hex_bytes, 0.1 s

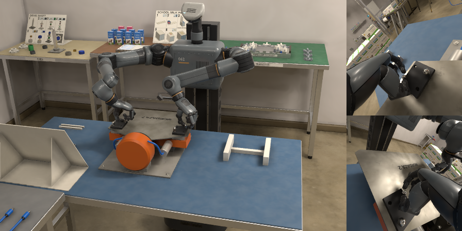R -261 867 1844, -1 100 3, 96 0 28, 8, tips 17 29 108, 25 63 109, 6 44 75, -13 40 66. L 38 867 1765, -1 100 -1, -78 0 63, 9, tips 17 -28 108, 26 -64 109, 6 -44 75, -13 -40 66. Base. Camera 990, -1 41 91, 100 3 0

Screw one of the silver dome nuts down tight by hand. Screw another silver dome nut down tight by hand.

7FE7FE810800800800F6F8048358017FA7BF8018008008008008008008047FF80F800800800F5A7FF7C1800803840803800800800800800800800800800
